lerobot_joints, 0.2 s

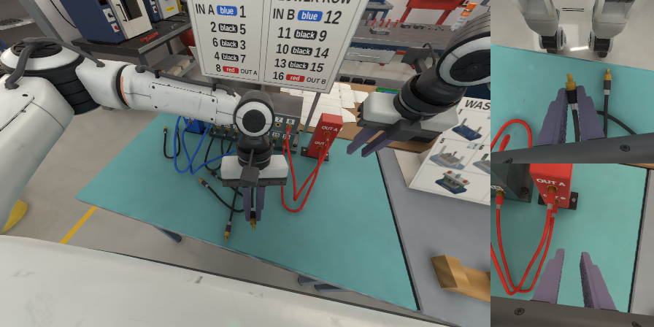R joints 89 51 -75 114 79 -97 66, 484 -228 1048, 29 -3 -96, -11 -99 0, 25. L joints 95 21 -99 110 108 -79 -83, 300 21 954, -28 -6 -96, -20 98 -1, 15. Torso joints 401. Base. Head 10 52. Camera 144 13 1363, 61 11 -79, 17 -98 0
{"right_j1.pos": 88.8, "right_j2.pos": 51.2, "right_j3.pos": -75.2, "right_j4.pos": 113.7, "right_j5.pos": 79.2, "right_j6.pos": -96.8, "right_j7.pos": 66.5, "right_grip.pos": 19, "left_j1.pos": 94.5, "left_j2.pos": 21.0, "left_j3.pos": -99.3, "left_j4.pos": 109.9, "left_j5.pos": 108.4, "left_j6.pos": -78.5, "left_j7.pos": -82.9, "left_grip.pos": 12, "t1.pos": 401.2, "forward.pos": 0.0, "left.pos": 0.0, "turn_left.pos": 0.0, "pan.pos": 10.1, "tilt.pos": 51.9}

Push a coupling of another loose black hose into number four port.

{"right_j1.pos": 88.9, "right_j2.pos": 51.2, "right_j3.pos": -75.2, "right_j4.pos": 113.8, "right_j5.pos": 79.3, "right_j6.pos": -96.9, "right_j7.pos": 66.5, "right_grip.pos": 19, "left_j1.pos": 97.7, "left_j2.pos": 21.8, "left_j3.pos": -96.8, "left_j4.pos": 109.1, "left_j5.pos": 112.3, "left_j6.pos": -80.9, "left_j7.pos": -80.7, "left_grip.pos": 0, "t1.pos": 400.5, "forward.pos": 0.0, "left.pos": 0.0, "turn_left.pos": 0.0, "pan.pos": 10.0, "tilt.pos": 51.8}
